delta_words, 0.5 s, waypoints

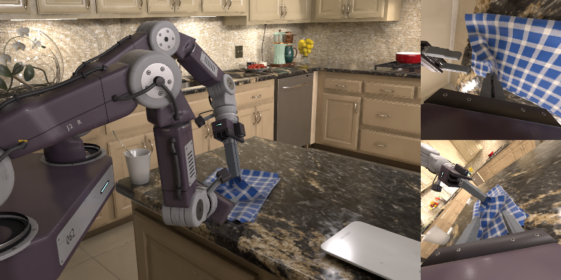R 18 415 913, 30 31 90, 82 40 -41, 59. L 57 402 1024, 12 83 -55, 44 46 77, 3. Camera 480, -1 28 96, 100 3 0

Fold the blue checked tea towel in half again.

R left 4 up 1 near 12 L right 11 down 4 near 28 tipaway 1 ccw 1 tipleft 3 close 3
